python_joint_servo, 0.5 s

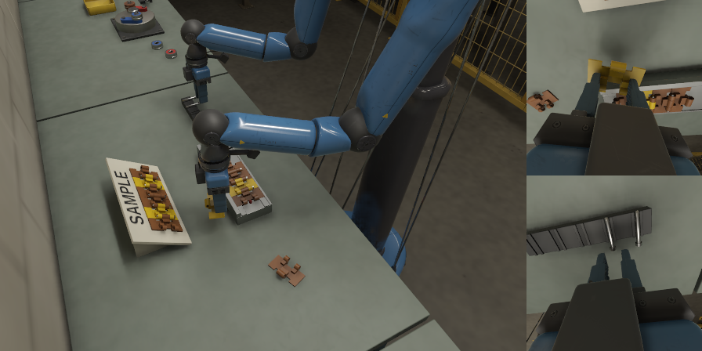R joints 26 3 97 0 -100 -31, 417 -377 49, 0 0 -100, 9 -100 0, 24. L joints -13 12 91 0 -104 2, 497 116 82, 0 0 -100, -20 -98 0, 43. Torso joints 800. Base. Camera 623 731 797, -25 -65 -71, -93 36 0
right.servo_j([0.447, 0.048, 1.695, 0.001, -1.742, -0.542])
right.gripper.move(0.024)
left.servo_j([-0.233, 0.210, 1.597, 0.004, -1.810, 0.033])
left.gripper.move(0.043)
torso.move(0.800)
base.move(0.000, 0.000, 0.000)

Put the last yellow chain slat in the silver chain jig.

left.servo_j([-0.365, 0.201, 1.609, 0.003, -1.814, -0.204])
left.gripper.move(0.032)
